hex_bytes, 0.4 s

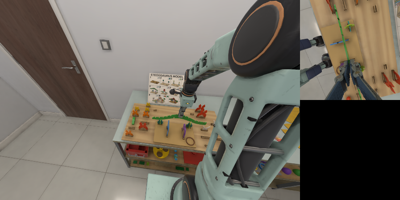R 201 515 414, 1 100 1, 14 -1 99, 3. Base. Camera 735, 0 68 73, 100 0 0

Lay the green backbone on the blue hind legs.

9486D489F80F807802FFF800800800
